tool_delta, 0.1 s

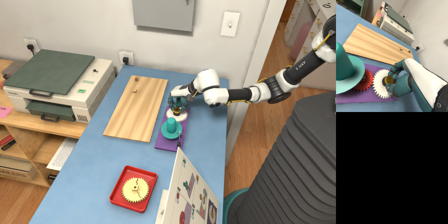R 55 725 736, -4 100 0, -84 -3 54, 21, tips 15 29 124, 24 66 126, 6 64 125, -10 42 56, -22 42 51. Base. Camera 783, 1 71 70, 100 -2 0

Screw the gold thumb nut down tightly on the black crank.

R502500500499497541485t503512497i499492498m500495498r500500500l500500500 B500500500
